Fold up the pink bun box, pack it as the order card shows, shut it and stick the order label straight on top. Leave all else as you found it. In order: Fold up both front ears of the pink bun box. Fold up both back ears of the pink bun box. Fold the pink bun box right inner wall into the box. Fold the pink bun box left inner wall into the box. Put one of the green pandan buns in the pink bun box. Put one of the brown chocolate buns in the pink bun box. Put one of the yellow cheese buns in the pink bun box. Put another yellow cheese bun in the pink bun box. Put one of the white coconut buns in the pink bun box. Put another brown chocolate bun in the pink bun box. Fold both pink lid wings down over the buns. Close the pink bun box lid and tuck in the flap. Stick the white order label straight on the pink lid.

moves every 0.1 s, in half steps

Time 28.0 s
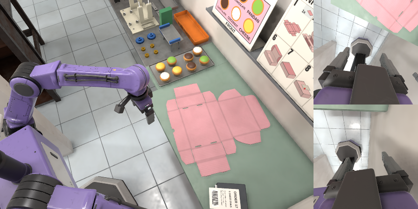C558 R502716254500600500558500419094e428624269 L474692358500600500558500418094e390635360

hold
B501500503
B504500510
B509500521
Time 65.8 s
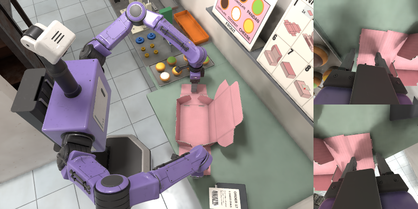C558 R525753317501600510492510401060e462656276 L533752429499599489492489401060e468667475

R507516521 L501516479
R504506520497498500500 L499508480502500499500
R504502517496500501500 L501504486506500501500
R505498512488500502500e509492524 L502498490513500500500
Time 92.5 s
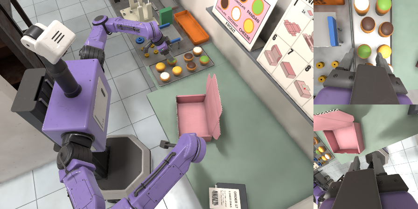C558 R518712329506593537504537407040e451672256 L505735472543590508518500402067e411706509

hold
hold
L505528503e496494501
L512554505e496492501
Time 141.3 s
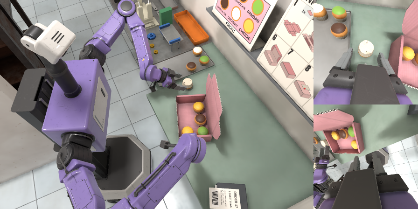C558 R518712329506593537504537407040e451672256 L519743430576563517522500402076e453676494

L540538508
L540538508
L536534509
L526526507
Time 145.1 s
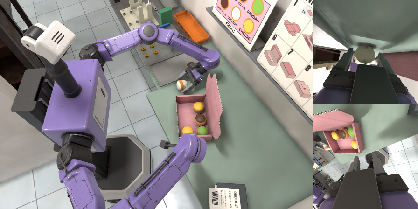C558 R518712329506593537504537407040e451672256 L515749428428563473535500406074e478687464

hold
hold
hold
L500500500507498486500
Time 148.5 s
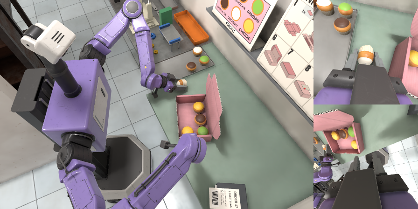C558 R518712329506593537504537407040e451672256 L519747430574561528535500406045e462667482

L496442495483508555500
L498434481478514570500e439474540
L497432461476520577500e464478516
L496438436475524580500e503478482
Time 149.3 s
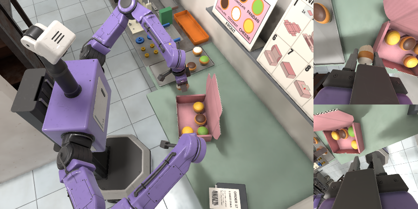C558 R518712329506593537504537407040e451672256 L518731415517598505517502401045e460659478

L498486375489518556500e578508387
L499496376491516549500e573518381
L499504376494514544500e566528376
L502508377495512541500e558536369
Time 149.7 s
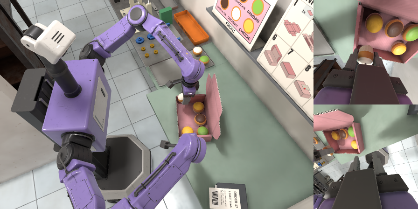C558 R518712329506593537504537407040e451672256 L518729393485599500506501400045e472660459

L501510382496512537500e548542370
L501508413496508527500
hold
L498502481
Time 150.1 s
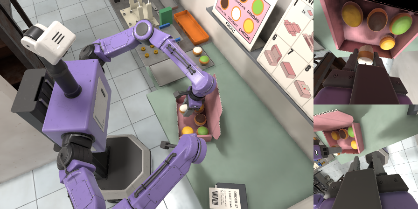C558 R518712328506593537504537407040e451672256 L518731380471596500501500400045e478666442

hold
hold
hold
L504532502
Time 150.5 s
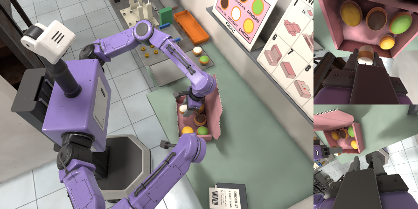C558 R518712329506593537504537407040e451672256 L518731380471596499501500400045e479666442

L507562505
L508584506
L508584506e516544500
L506572501e511540501
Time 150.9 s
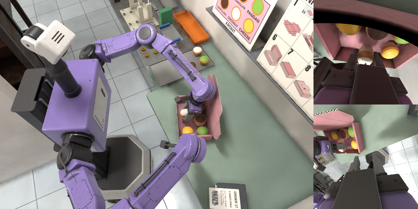C558 R518712329506593537504537407040e451672256 L519743380470596499501500400046e480671442

L503558495
L501542486
L499528477500500500520
L499516480
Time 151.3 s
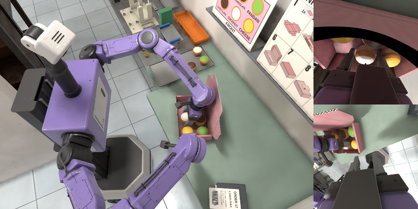C558 R518712329506593537504537407040e451672256 L519749378470596499501500400065e482676440

hold
L501502494
hold
hold
hold
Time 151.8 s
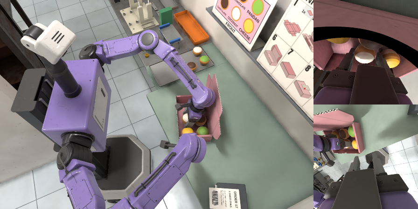C558 R518712329506593537504537407040e451672256 L519750377470596499501500400065e482676438

L500496503501500494500
L499486506500500490500
L504462507500500484500
L505434506499500477500e483448530
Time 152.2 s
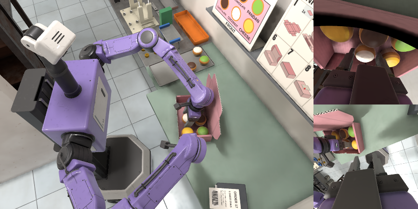C558 R518712329506593537504537407040e451672256 L519748378474597499501500400065e481674440

L507410515500500466500e472430544
L505402532501498457500e460418564
L512418568502498452500e450424590
L518442604502498449500e442440612
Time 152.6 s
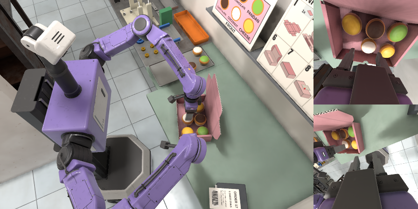C558 R518712328506593537504537407040e451672256 L521734382495600500502500400065e476662449

L525468635502498449500e435462632
L529484655502498452500e430486641
L526494663502498455500e422502642
L520498665503496459500e416520640
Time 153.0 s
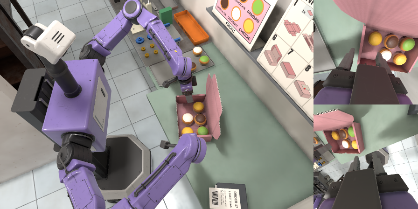C558 R518712329506593537504537407040e451672256 L525730405522597500503500400065e465658471

L512502666502496465500e408534633
L505504667501494470500e401548625
L497506669502494477500e394560616
L490508667502494483500e391572603
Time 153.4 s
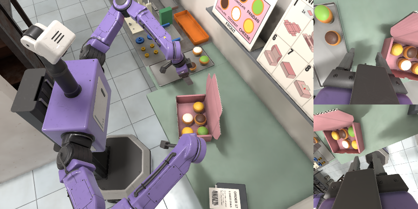C558 R518712329506593537504537407040e451672256 L527731431540592501505499400065e450664492

L489512659502494490500e399578586
L493516646502492496500
L513522616
L532524585
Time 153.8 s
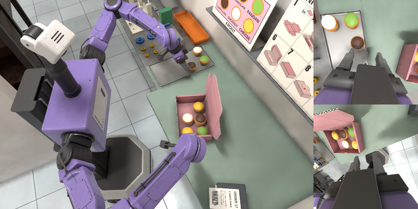C558 R518712329506593537504537407040e451672256 L526732454544590503509499400065e436676503

L532520551
L522512526
hold
hold
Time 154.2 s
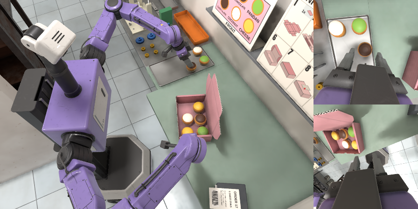C558 R518712329506593537504537407040e451672256 L530735460543590504509499400065e436677504

hold
hold
R516490510505484491500 L511526501
R531480519512470480500 L520552502
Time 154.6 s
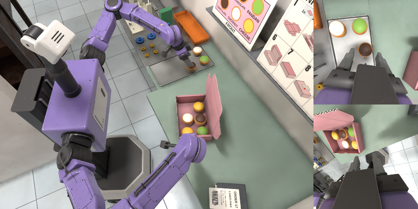C558 R519712329506592538506537407040e451672256 L530736461544590504509500400065e436677503

R544472526517458470500 L525568502
R549468527519454466500 L525566505
R550466529518452465500 L521558503
R547466529519450463500 L515548503
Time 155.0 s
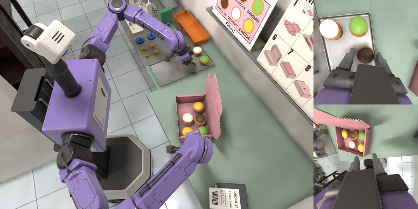C558 R526707333511587548534542416040e454674257 L534746461543590504510500400065e441677502

R547466529519450463500e528520516 L508532501
R547466529520450465500e530522517 L506518501499500498479
R547466529520452465500e532522520
R545466530520452465500e536520525
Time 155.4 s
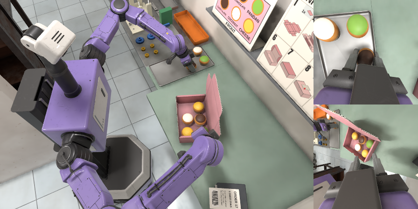C558 R534702338512579560563541434040e458676260 L535750461544590504510499400045e442678501

R546466527519452463500
R546466527518450465500
R546466527518450465500 L497490500
R545466530520450465500 L494476499
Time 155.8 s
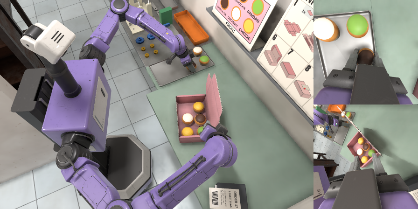C558 R541697342508571570585532458040e465679265 L535750461544590504510499400045e442678501

R545466530520452465500 L487444500
R543466530520452465500 L479414497e472494510
R541464528519452463500 L473400480
R539466525519454466500 L473404455
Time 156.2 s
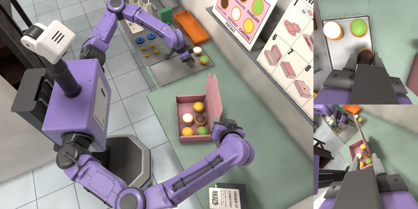C558 R548691347500562579597518486040e473681275 L533739461544590503510499400045e438677503

R528476518514466476500 L478428417501504502500
L486452379503506500500
L487472352504508502500e568436441
R502498499 L487484340e577434426
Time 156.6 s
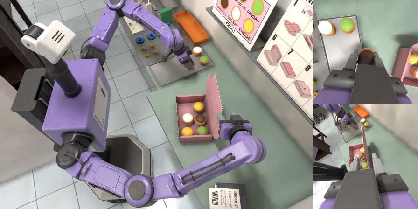C558 R552688349494557582600508502040e477681283 L530730445544590503507500400045e443669498

L482490336506506501500e579436414
L479496339507506499500e579438401
L475500341508506501500e575440389
L472504344510506500500e571446379
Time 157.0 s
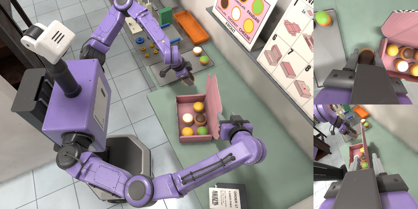C558 R552688349494557582600508502040e477681283 L527729420544590506504504400045e456658483

L471506345511506501500e565454368
L470510356513506500500e556462366
L477508397e537476400
L486504442506502501500e520488442
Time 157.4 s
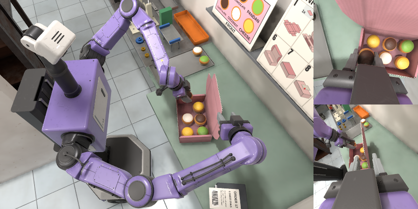C558 R552688349494557582600508501040e477681283 L523730397544589511502511401045e465652462

hold
hold
hold
hold
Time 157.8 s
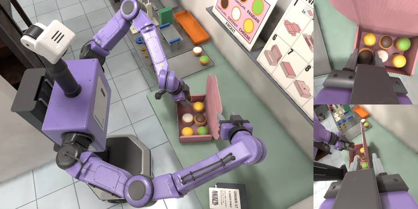C558 R552688349494557582600508501040e477680283 L522730395543589512502512401045e466651460

L501532502
L500564503
L501584504e526534491
L503584503e526536491
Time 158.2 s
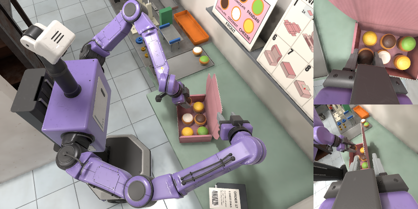C558 R552688349495557582600508501040e477681283 L522737395543589512502512401045e469654459

L501572502e524534491
L500560500e519528492
L500542497
L500530497499500498518
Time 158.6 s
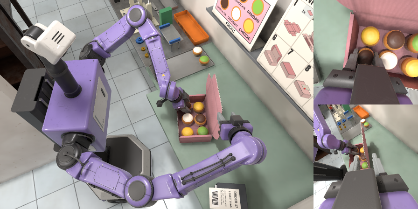C558 R552688349494557582600508501040e477681283 L523748395543589512502512401045e472659457

L500516497
hold
hold
hold
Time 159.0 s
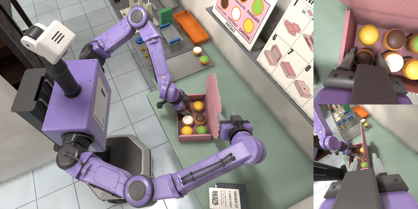C558 R552688349494557582600508501040e477681283 L523750395544589511502512401063e473659456

L499500498
hold
hold
hold
L494478505500502500500
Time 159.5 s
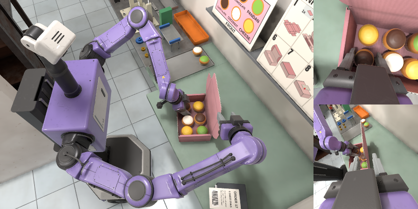C558 R552688349494557582600508501040e477681283 L523750394544589511502512401063e473659456

L490454510500504500500
L488420507497506500500e467468535
L491398505494508502500e460466546
L498384517494522505500e454480569
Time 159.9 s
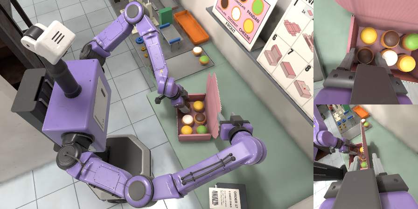C558 R552688349494557582600508501040e477681283 L521740395544589509499510401063e469655461

L506382536494540508496e448500594
L518384563496564511500e443528620
L526388585499582514495e441548624
L532392598500594516500e447556606
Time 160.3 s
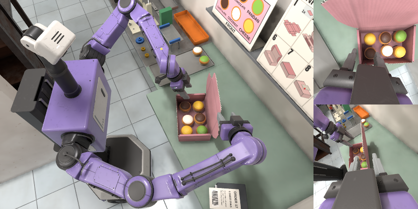C558 R552688349494557582600508501040e477681283 L523722403540592494471507405054e460657477

L536398600501600517495e461552576
L543410589501602517500e486542540
L550424573501600514495e515532506
L561442548501598514500
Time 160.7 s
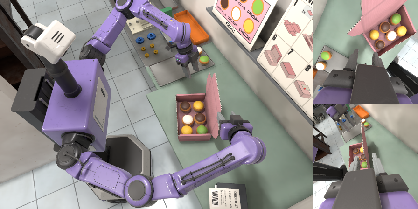C558 R552688349495557582600508501040e477681283 L529706417523595478425503434044e456665487

R500502503 L571460527501594514500
R498514523 L585480503501590514500
R494526546499502498493 L589496486500586513500
R491538564e503522500 L574522473500568510500
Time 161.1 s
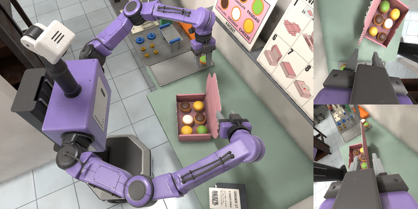C558 R551689352495557582600507501032e477681283 L542701420502596472402496478044e468666474

R489540571500502497493 L551544471499548506493
R490530554 L526562471500526503500
R494514534502502499475 L510568474500512500484e520538486
L500552482e511530501
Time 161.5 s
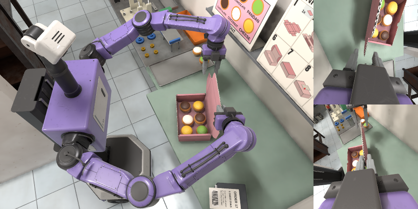C558 R550695361496557582600506500002e478684283 L548709416493596472400492500044e476671463

Le504516505
R500502500
R498502501501500494500 L500504500500500500472
R492502499501500473500
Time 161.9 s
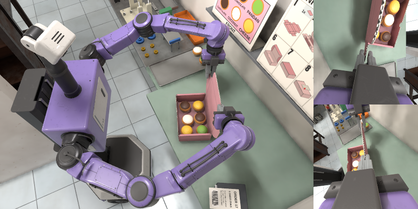C558 R550695361497557582600506500002e478684283 L548713415493596472400493500003e476673464

R484504500500500446500
R476506499500500425500
R473510499501500413500
R473514499500500409500e436542413
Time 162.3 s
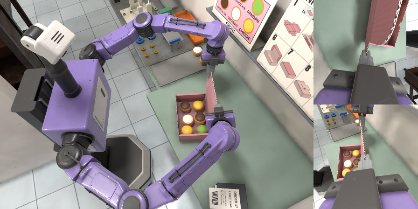C558 R547695362516555582596473499002e471687271 L548713415493596472400493500002e476673464

R473518499499500408500e440548425
R476520499499498408500
R477524498500500409500
R480526498500500409500
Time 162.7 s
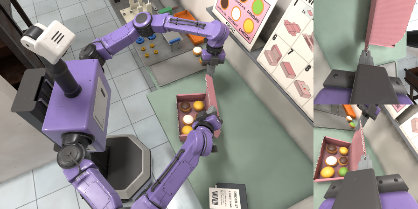C558 R543697362541540582571429500002e462694260 L548713415494596472400494500002e476673464

R482528500500500409500
R486528499499500410500e456552472
R489528499498500416528
R492522499499500439500
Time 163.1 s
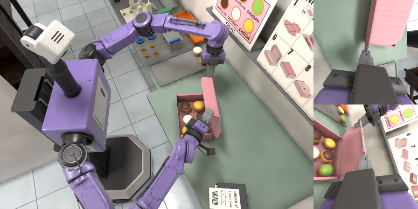C558 R541700361555516582528404500011e454702255 L548713415494596472400494500002e476673464

hold
hold
R497500497498500501500
R490486475498500533500
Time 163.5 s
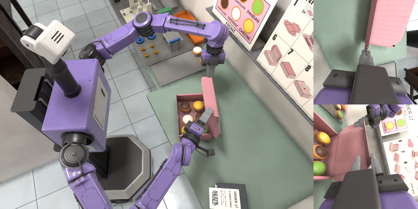C558 R540702361557508582514401500030e453705254 L548713414494596472400494500002e476673464

R481468448497502565500
R482460432487508588500
R490460431476516597504e513426503 Le500504500
R507470440463522600500
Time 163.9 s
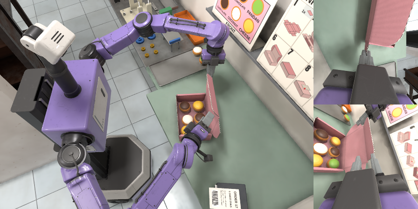C558 R538697353551533579551414503034e451696252 L548713415493596472400493500002e476673464

R522480448452528599505
R533494455445530597500
R538506464441530595505
R541522474440530594500e597408640
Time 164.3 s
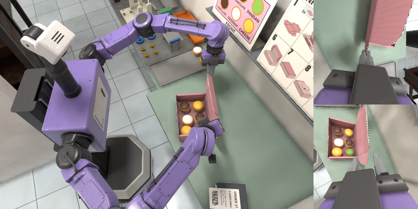C558 R542696345532575559588454510044e463682263 L548713415493596472400493500002e476673464

R541532484443530591500e597422669
R534546498450526575500
R525558508462518557494
R511570517475512533500
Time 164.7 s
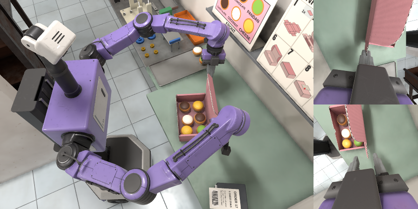C558 R548703344500594533600499503038e477672287 L548713415493596472400493500002e476673463

R502576522487506516490
R498560517
R498536510498500501472
hold
